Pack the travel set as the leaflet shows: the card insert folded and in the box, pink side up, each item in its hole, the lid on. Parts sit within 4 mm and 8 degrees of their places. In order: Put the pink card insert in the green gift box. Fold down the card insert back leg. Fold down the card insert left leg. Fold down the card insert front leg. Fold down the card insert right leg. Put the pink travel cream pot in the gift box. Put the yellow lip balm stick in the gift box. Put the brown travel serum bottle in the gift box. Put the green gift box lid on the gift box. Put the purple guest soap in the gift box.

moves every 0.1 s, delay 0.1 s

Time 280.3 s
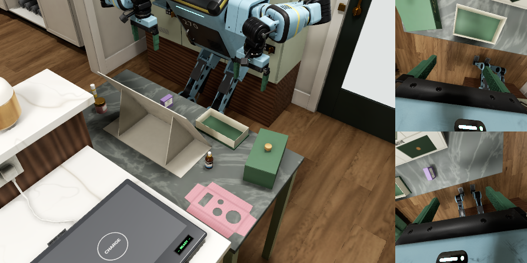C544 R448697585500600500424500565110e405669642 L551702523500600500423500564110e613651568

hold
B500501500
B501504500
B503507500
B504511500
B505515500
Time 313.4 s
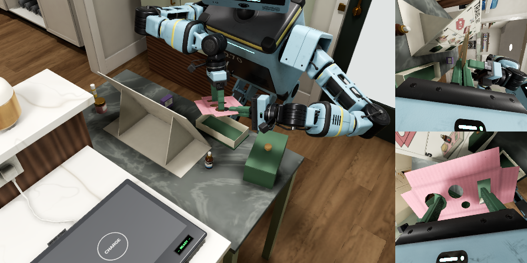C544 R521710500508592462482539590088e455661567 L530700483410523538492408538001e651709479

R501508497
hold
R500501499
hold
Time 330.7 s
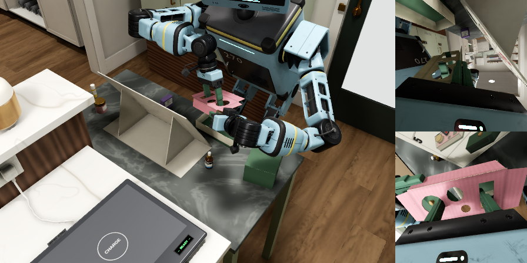C544 R519714507519592466454539580075e447667573 L515708487454537581412473462001e610713466

L503501501509493485500
L503501501509493485500
L503500501508494485500
L502500502507494486500
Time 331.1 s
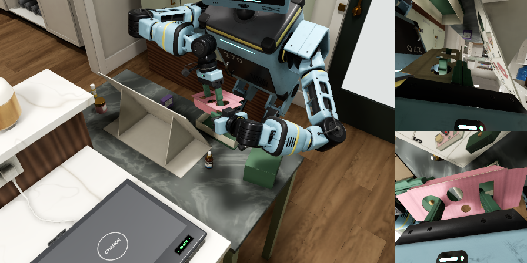C544 R519714507519592466454539580075e447667573 L517708488453536581413499451001e612712466

L502500502507494487500
L502500501506495489500
L502500501504496492500
L501500500502498496500
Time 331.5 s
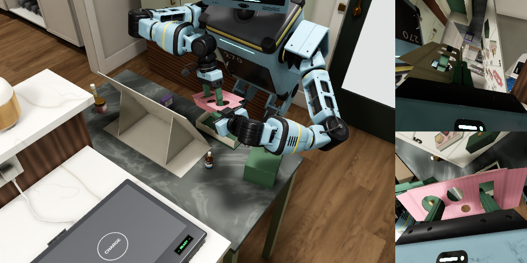C544 R519714507519592466454539580075e447667573 L517708489454536581418517445001e613711466

L500500500
L499500499498502504500
L498500499495504509514
L497501499493505512507
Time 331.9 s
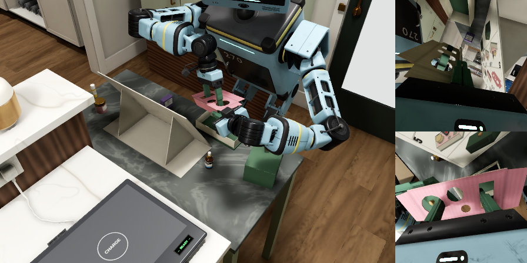C544 R519714507519592466454539580075e447667573 L518708489454536581419519445001e613711466

L498500499493506513512
L498500499493506512500
L498500498494505511500
L498500499495503508500
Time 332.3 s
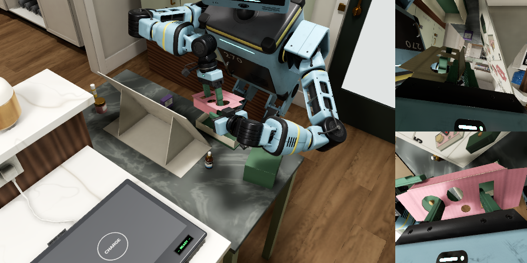C544 R519714507519592466454539580075e447666573 L517708488454537581413498451018e611713466

L499500500497502505500
hold
L500500500
L500500500500500500500
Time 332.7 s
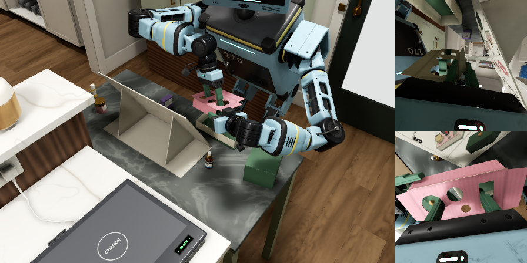C544 R519714507519592466454539580075e447667573 L516708488454537581412488455018e611713466

hold
L500500500500500501508
L499500499497502505500
L498499499495504509505
L498499499494506511500
L498500499493506512500
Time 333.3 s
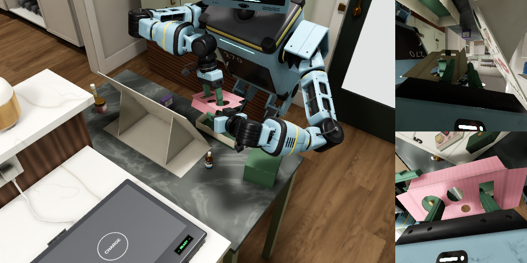C544 R519714507519592466454539580075e447666573 L515708488453536581412477459028e609714467

L498500499494504509500e498499499
L499499500497502505500
L499499500499501503500
hold
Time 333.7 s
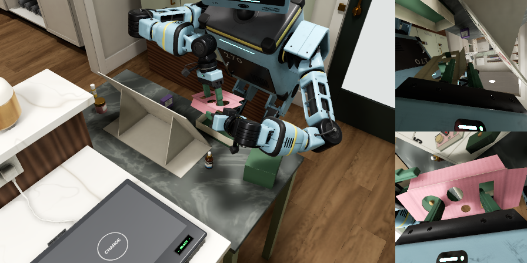C544 R519714507519592466454539580075e447667573 L515708487454537581413465466028e609714467

hold
hold
L504504500503497494500
L507507500506495489500
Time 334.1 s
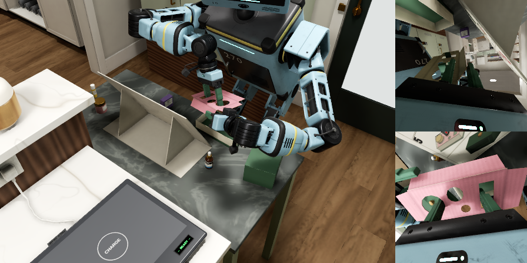C544 R519714507519592466454539580075e447667573 L515708487453536581413467464028e609714467

L508506501507494487500
L507504502507494487500
L506504502508494487500
L506503503507495487500
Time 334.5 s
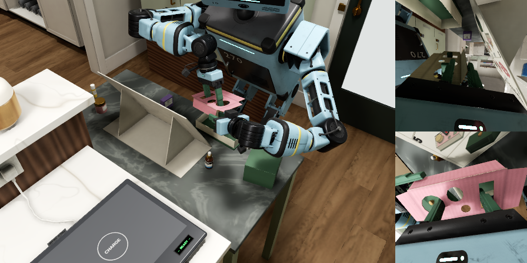C544 R519714507519592466454539580075e447667573 L518711488453536581412489454028e614714467

L508503503505497491500
L508502503502498496500
L507501503
L506499504
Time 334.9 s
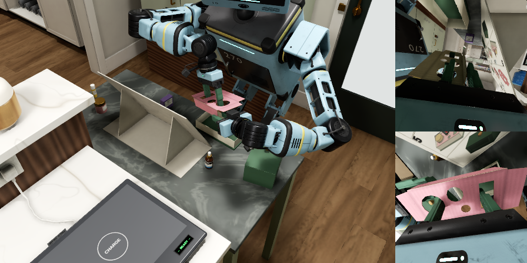C544 R519714507519592466454539580075e447667573 L521711489453537580413499450029e617713467

L505498504
L505497504
L504497503
L503497503
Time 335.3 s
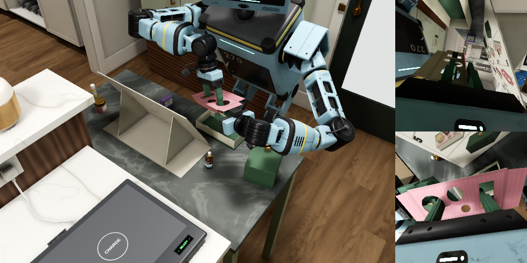C544 R519714507519592466454539580075e447667573 L523710491453537580413499450029e620713467

L502497503
L502498502
hold
hold
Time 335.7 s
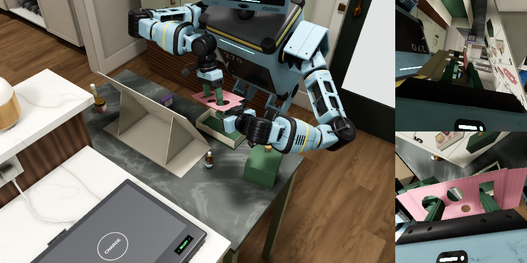C544 R519714507519592466454539580075e447667573 L524710492453537580413499450029e620713467

hold
hold
L499501499
L497503497
L496504496
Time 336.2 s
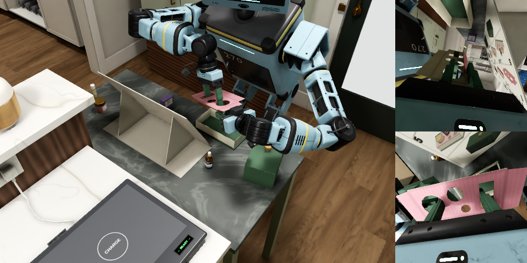C544 R519714507519592466454539580075e447667573 L524710491453537580413499450029e620713467

L494504495
L493503494
L492501495
L492498496
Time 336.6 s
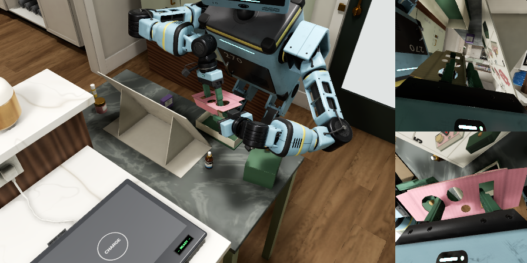C544 R519714507519592466454539580075e447667573 L521712489454537581413499450028e617714467

L492496497
L492496497
L493496498
L495497499
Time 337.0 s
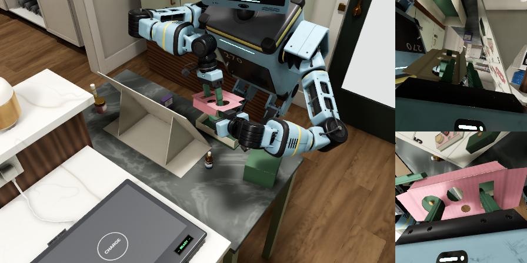C544 R519714507519592466454539580075e447667573 L517710488454537581413499450028e613713466

L497499499
hold
hold
hold
L503501501
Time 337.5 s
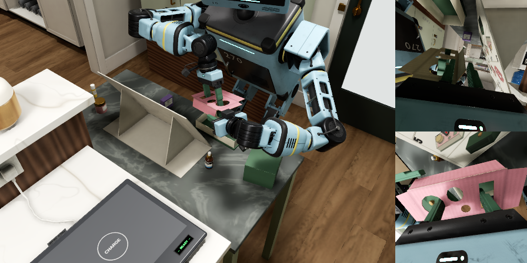C544 R519714507519592466454539580075e447667573 L516709487453537580413499450028e612713466

L507503502
L509505503
L509505503
L509502504
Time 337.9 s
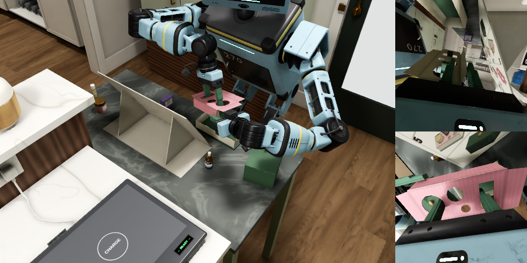C544 R519714507519592466454539580075e447667573 L519711488453537580413499450028e614713467

L509500505
L508498506
L507497506
L506495506
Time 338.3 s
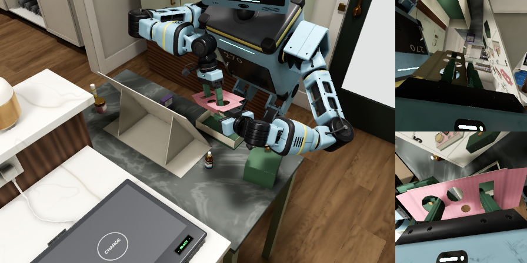C544 R519714507519592466454539580075e447667573 L523711491453537580413499450029e618714467

L505495505
L503495504
L502495503
L502495503
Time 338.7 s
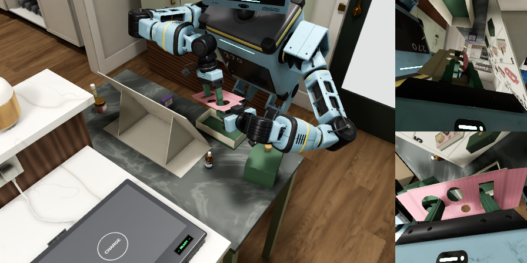C544 R519714507519592466454539580075e447667573 L524708493453537580413499450029e621713467

L501496502
hold
L500499500
hold
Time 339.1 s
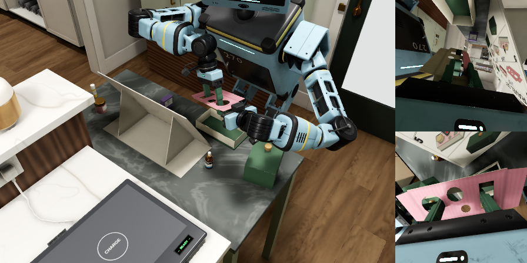C544 R519713507519592466454539580075e447667573 L525708493453537580413499450029e621712467

hold
hold
L500498501
L500497501
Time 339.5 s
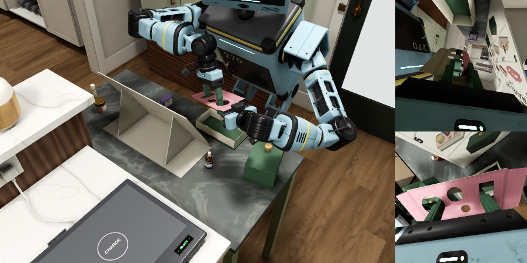C544 R519713507519592466454539580075e447667573 L525707493453537580413499450028e621712467

L500497501
L500497501
L500497501
L500497502e501496499
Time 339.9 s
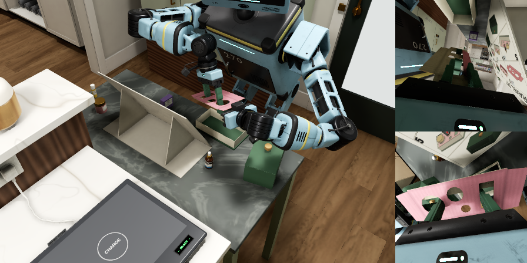C544 R519713507519592465454540579075e447667573 L525707493453537580413499450029e621712467

hold
hold
hold
L500502499
L499505498
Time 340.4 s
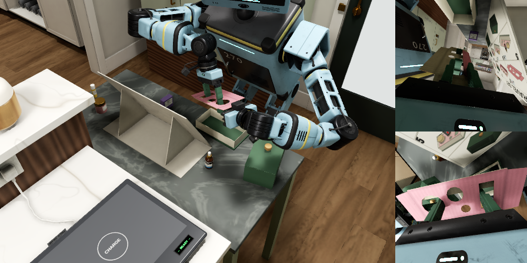C544 R519713507519591464454541579075e447666573 L525706494453537580413499450029e621711467

L498508496
L497510494
L495509493
L492507493
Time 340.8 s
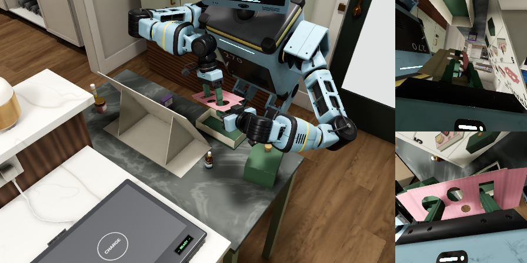C544 R519714507519592466454539580075e447667573 L524710492453537581413499450028e620713467

L490505493
L490502493500500500495
L492497493
L494494491500500500495
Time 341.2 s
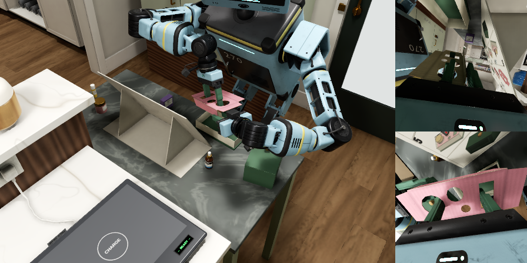C544 R519714507519592466454539580075e447667573 L520711489454537581413499450023e616713467

L499491484
L505490478500500500492
L508490475
L508490475500500500497
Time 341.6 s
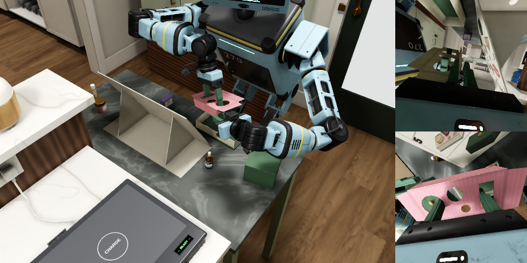C544 R519714507519592466454539580075e447667573 L520707481454537581413499450010e613710465

L507491480
L506492485
L504495492
hold
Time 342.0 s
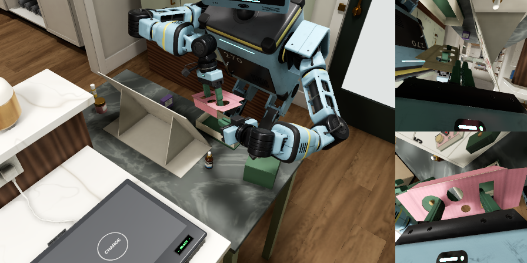C544 R519714507519592466454539580075e447667573 L523704473454536581413499450005e612708465

L500500500
hold
L500499501500500500495
L502493505
L504486509
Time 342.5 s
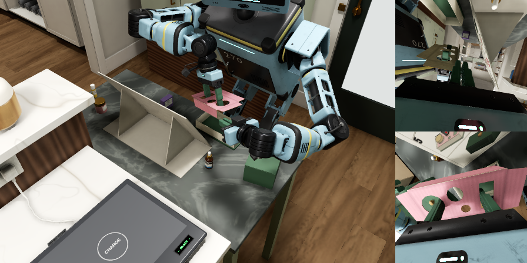C544 R519714507519592466454539580075e447667573 L523703473454536581413499450004e612708465

L507481512
L509480515
L511484518
L511490519
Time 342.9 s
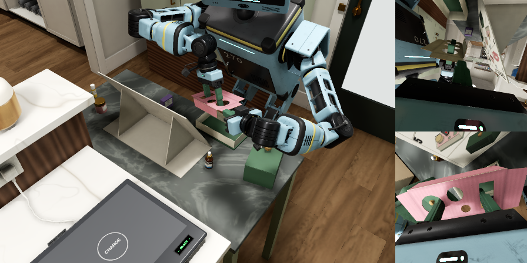C544 R519714507519592466454539580075e447667573 L527695479453537581413499450000e617705465

L510497517e516497502
L508503513
L505506507
L503506501
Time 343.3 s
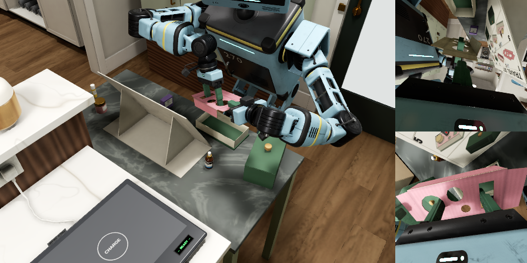C544 R519714507519592466454539580075e447666573 L530694485453537581413499450000e622705465

L502506499
L501506498
L501507498
L500508499
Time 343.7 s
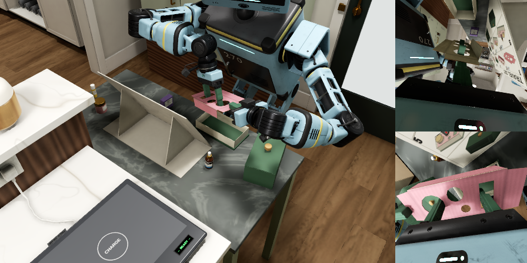C544 R519714507519592466454539580075e447667573 L531697485453536581413499450000e623706466

L499508500
L499508501
L499508502
L499508503
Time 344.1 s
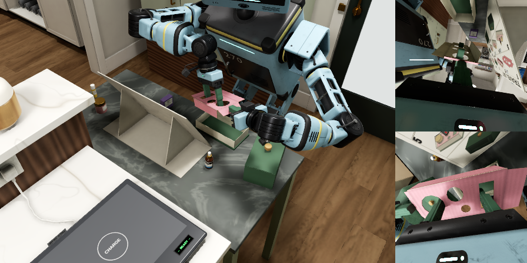C544 R519714507519592466454538580075e447666573 L531700485453536581413499450000e624707466

L500509501
L501511499
L501512498
L500513499
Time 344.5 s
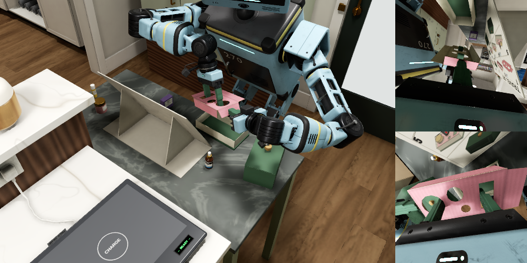C544 R519714507519592466454539580075e447666573 L531705485454536581413499450000e625709467

L498511502
L497508505
L496505507
L495503509
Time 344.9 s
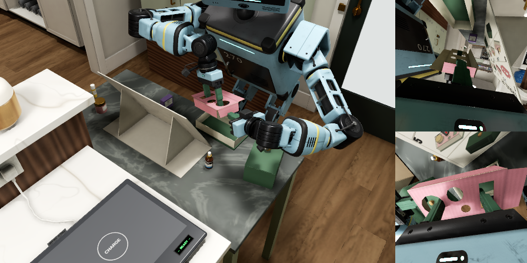C544 R519714507519592466454539580075e447666573 L531708486453536581413499450000e625711468

L495501510
L495499510
L496497508
L496495507
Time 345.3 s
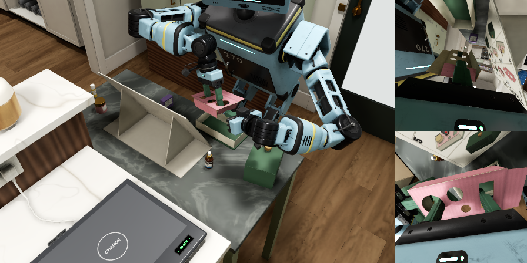C544 R519714507519592466454539580075e447666573 L528709490454536581413499450000e624712468

L497495506
L497496505
L498496503
L499496502
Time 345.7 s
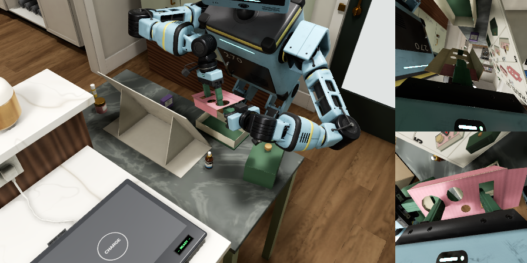C544 R519714507519592466454539580075e447666573 L527707493454537581413499450000e623711468

L499497501
L499497501
L499497501
hold
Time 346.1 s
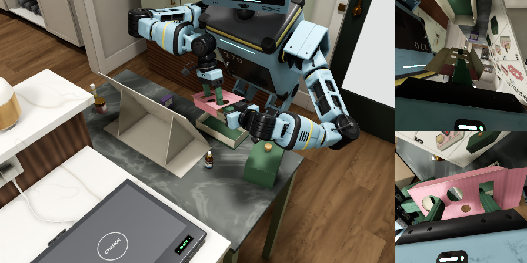C544 R519713507519592465454540580075e447666573 L527706493454537581413499450000e623711467

hold
hold
L501501500
L502504497
L503507494
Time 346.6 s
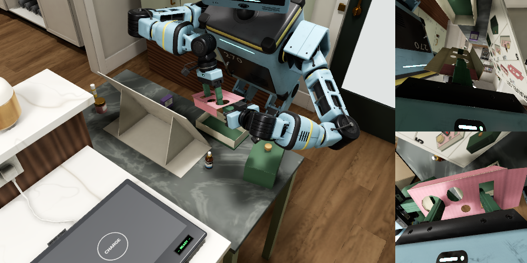C544 R519713507519592465454540580075e447666573 L527706493454537581413499450000e623711467

L505508491
L506506489
L506502488
L506499488
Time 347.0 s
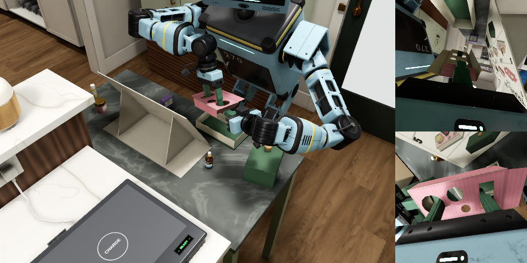C544 R519714507519592466454539580075e447667573 L529709490454536581413499450000e624712468

L507497489
L507493488
L507490486500500500514
R500500500501505498500 L501487483500500500509
